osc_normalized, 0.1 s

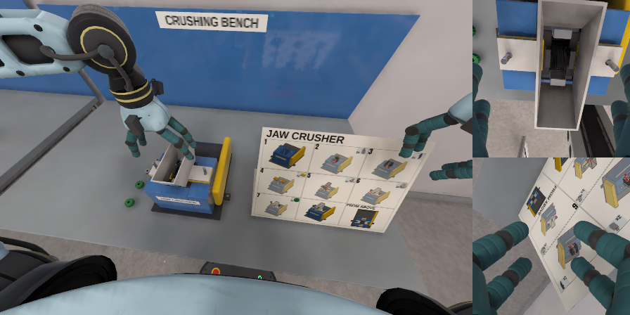R 331 -332 314, 0 -1 -100, 87 49 0, 36, tips 19 -26 131, 19 26 131, -19 26 131, -19 -26 131. L 363 203 253, 0 0 -100, 3 -100 0, 112, tips 19 66 131, 19 -66 131, -19 -66 131, -19 65 131. Camera 127 6 546, 60 5 -80, 9 -100 0

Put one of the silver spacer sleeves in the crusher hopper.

[0.000, 0.000, 0.000, 0.000, 0.000, 0.000, 0.34, 0.000, 0.000, 0.000, 0.000, 0.000, 0.000, 0.000, 0.000, 0.000, 0.000, 0.000, 0.000, 0.002, 0.009, 0.013, -0.002, -0.001, 0.007, -1.00, 0.000, 0.000, 0.000, 0.000, 0.000, 0.000, 0.000, 0.000, 0.000, 0.000, 0.000, 0.000]
